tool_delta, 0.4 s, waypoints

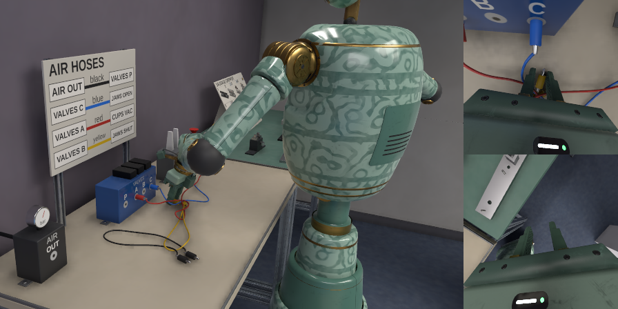R 463 476 1775, -8 94 33, 85 -11 51, 34. L -155 611 1294, -29 95 16, 49 0 87, 22. Base. Camera 625, 2 32 95, 100 -6 0

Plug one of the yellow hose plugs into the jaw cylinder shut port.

R500500500500501500500 L480501492499495504500 B500500500
